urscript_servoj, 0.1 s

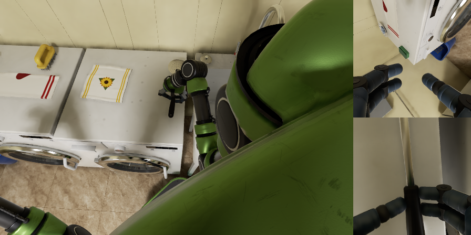R joints 30 -6 121 40 -96 120, 429 -335 355, 5 1 -100, -75 -66 -4, 14, tips 0 -15 127, 12 15 130, -12 16 130. L joints 12 11 122 -19 -107 -37, 614 360 522, 85 10 -52, -49 49 -72, 27, tips 0 23 146, 12 -22 147, -12 -22 147. Torso joints 649. Camera 80 -42 1084, 33 -30 -90, -67 -74 0
servoj([0.5222, -0.0964, 2.1075, 0.6904, -1.6718, 2.0872]) # right
rq_move(228) # right
set_thumb([0.000, -0.015, 0.127]) # right
set_index([0.012, 0.015, 0.130]) # right
set_middle([-0.012, 0.016, 0.130]) # right
servoj([0.2158, 0.1984, 2.1308, -0.3278, -1.8664, -0.6531]) # left
rq_move(200) # left
set_thumb([0.000, 0.023, 0.146]) # left
set_index([0.012, -0.022, 0.147]) # left
set_middle([-0.012, -0.022, 0.147]) # left
set_torso([0.649])

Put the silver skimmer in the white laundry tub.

servoj([0.6469, -0.1639, 2.1962, 0.7096, -1.7239, 2.0063]) # right
rq_move(255) # right
set_thumb([0.000, -0.002, 0.119]) # right
set_index([0.012, 0.001, 0.122]) # right
set_middle([-0.012, 0.003, 0.123]) # right
